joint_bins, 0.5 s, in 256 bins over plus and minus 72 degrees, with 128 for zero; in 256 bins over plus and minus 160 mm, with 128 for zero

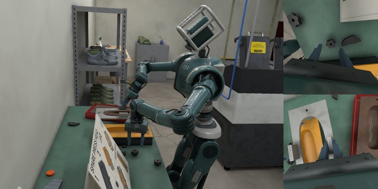R joints 80 27 -90 116 -130 85 84, 461 -36 159, 50 7 -86, 12 -99 -1, 14. L joints 61 61 -78 120 -109 84 -44, 372 246 71, 0 0 -100, 98 -22 0, 54. Torso joints 479. Base. Camera 379 1345 697, -2 -95 -31, -100 0 6

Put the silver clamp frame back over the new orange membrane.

121 109 124 115 119 129 136 0 120 127 137 128 126 132 230 126 128 128 128 128
